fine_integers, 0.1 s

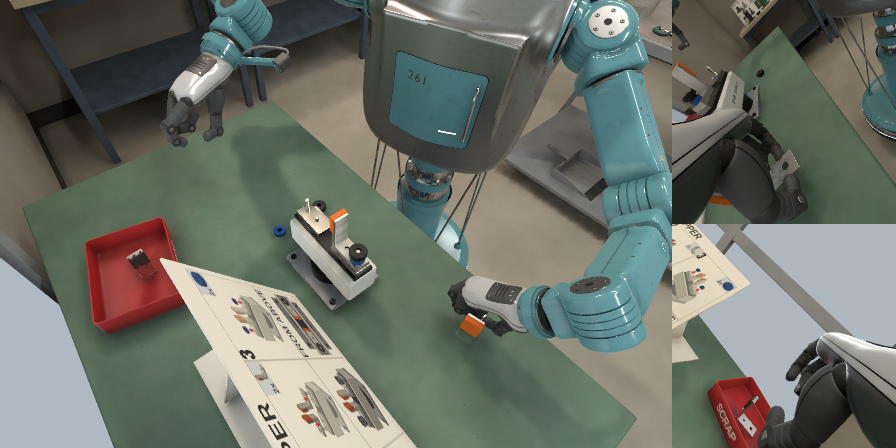R 593 -240 212, 43 0 -91, 91 0 43, 22, tips 16 21 106, 17 72 107, 6 44 74. L 537 253 26, 0 0 -100, 14 99 0, 10, tips 19 -29 108, 18 -64 109, 7 -43 64. Base. Camera 885 196 622, -53 -31 -79, -52 86 1
59315,-23974,21239,19793,19749,4381,2218,1650,2080,10636,1664,7235,10716,649,4362,7418,53721,25320,2632,-2140,-31322,69,1026,1885,-2864,10755,1768,-6450,10865,683,-4331,6359,0,0,0

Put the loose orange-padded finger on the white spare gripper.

59307,-23980,21245,19793,19748,4382,2227,1643,2075,10635,1652,7223,10708,651,4364,7430,53732,25270,3526,-1795,-31347,73,0,2069,-5731,8844,2413,-3626,8764,625,-4425,6263,-1,-1,0
